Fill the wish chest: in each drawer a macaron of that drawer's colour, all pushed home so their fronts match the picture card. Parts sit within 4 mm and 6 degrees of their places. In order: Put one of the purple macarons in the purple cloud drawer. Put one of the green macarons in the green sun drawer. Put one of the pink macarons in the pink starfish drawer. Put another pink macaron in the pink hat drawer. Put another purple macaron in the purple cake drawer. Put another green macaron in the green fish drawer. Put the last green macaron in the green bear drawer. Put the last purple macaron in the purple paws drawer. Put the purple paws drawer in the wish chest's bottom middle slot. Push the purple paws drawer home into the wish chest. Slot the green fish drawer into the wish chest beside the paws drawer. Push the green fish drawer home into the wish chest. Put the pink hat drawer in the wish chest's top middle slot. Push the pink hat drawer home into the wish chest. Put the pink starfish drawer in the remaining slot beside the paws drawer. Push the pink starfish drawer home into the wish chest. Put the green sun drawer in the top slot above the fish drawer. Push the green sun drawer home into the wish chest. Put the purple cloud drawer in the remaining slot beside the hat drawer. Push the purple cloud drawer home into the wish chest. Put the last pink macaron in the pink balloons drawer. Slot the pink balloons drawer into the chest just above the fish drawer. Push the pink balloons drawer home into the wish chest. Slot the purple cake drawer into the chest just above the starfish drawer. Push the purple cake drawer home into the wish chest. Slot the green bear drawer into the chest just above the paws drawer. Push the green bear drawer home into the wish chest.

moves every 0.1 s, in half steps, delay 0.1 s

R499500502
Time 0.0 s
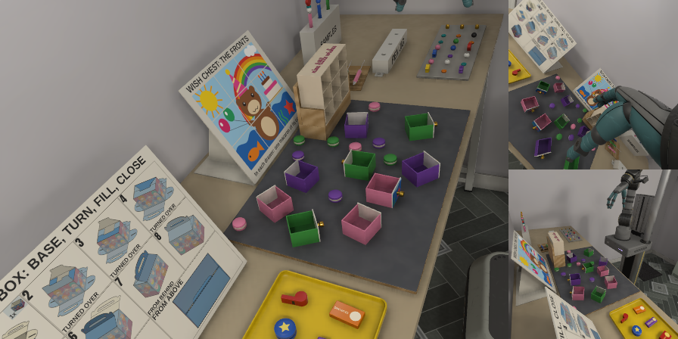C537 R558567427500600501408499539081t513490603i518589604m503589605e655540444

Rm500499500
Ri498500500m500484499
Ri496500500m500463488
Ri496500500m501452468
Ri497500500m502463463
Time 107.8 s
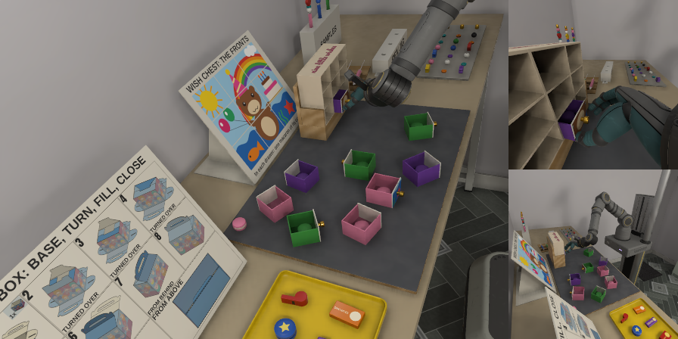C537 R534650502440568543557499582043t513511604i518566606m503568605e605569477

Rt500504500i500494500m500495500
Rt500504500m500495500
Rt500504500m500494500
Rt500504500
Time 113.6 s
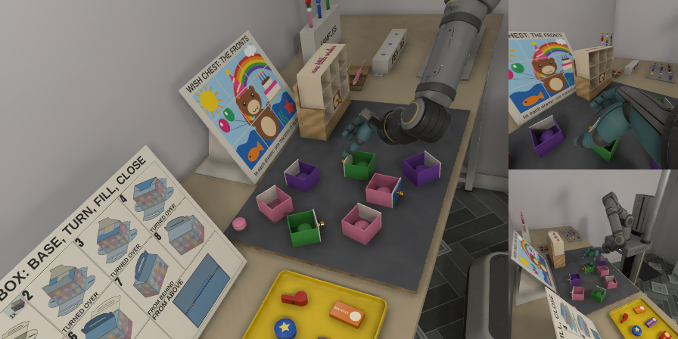C537 R522642444430570515521499598056t513505605i518574605m503574605e597568457

R463496375498468499500t500496500i500503500
R463496375498468499500i500503500m500503500
R462502382498470499500t500497500i500503500m500503500
R457516400499474498500
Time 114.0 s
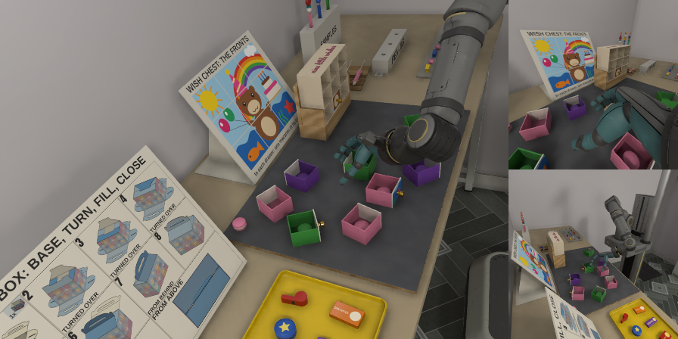C537 R516642424430571503505500600064t513501605i518578605m503578605e593572450

R451534422499480498500
R447550453
R449556475
R458552491
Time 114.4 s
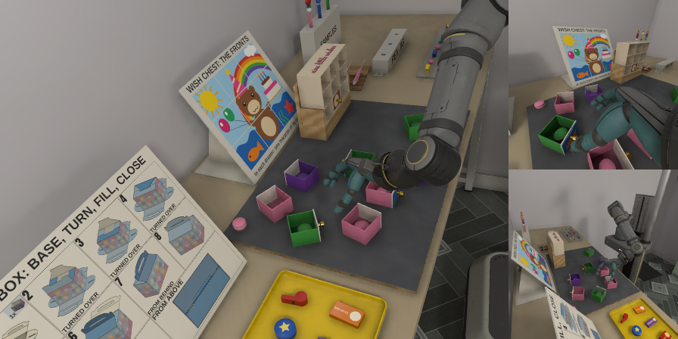C537 R509646410431572495493500600068t512499605i518579606m503580605e589579442

R468542499
R482526501
R490514503
hold
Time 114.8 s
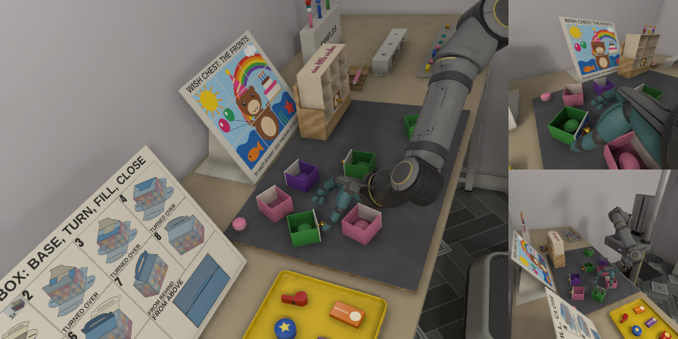C537 R503653408431572494492500600068t512499605i518579606m503580605e586587438

hold
hold
hold
R494506502
R489514499
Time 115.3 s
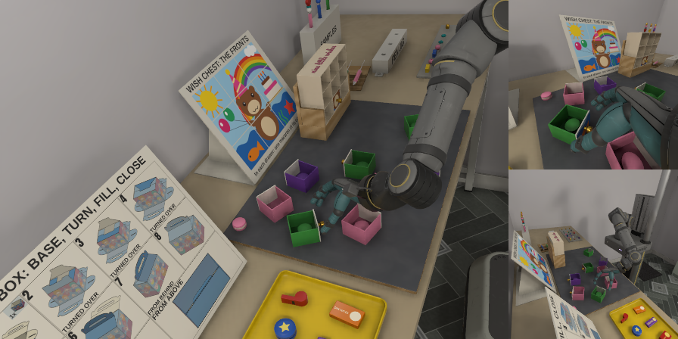C537 R503654409431572494492500600068t512499605i518579606m503580605e586587438

R481522497
R479524498
R479524498
R481522499
